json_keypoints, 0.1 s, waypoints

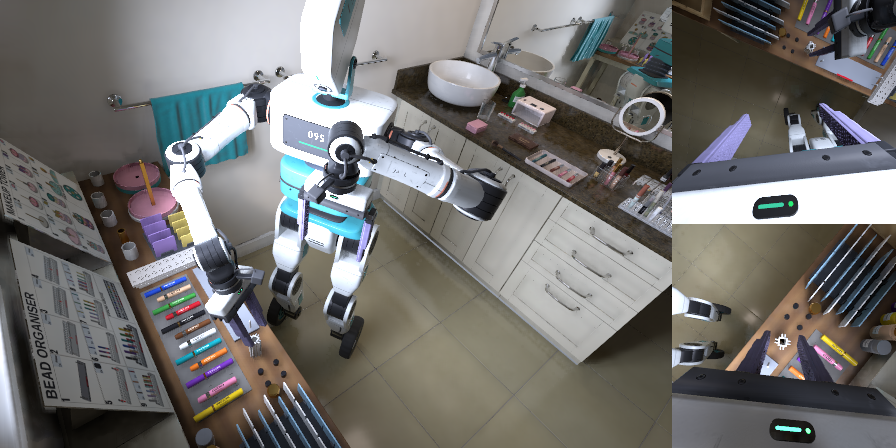R 552 51 111, -2 34 -94, 100 2 -1, 51. L 407 169 353, 0 0 -100, 0 -100 0, 128. Base. Camera 965 352 961, -70 -22 -68, -40 91 10
{"right": {"points": [554.6, 10.3, 223.7, 516.9, 49.8, 111.1, 587.4, 51.5, 110.3]}, "left": {"points": [407.4, 168.8, 473.2, 407.5, 94.8, 353.2, 407.3, 242.8, 353.2]}, "base": [0.0, 0.0, 0.000]}

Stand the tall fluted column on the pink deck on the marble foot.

{"right": {"points": [555.1, 10.3, 210.3, 518.5, 50.1, 97.5, 589.0, 51.8, 97.3]}, "left": {"points": [407.7, 168.0, 473.3, 407.9, 93.9, 353.4, 407.6, 241.9, 353.3]}}
